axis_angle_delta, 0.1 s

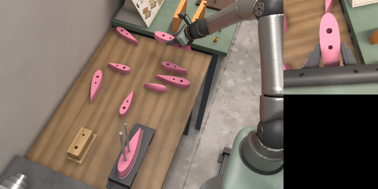R 540 -434 872, 71 -10 -70, -13 -99 1, 40. Base. Camera 221 639 1985, 24 -53 -81, -92 -38 -2

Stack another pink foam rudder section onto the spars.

position: -0.1 3.1 2.7; rotation: 0.00 0.00 1.00 7.5; gripper: 3.0
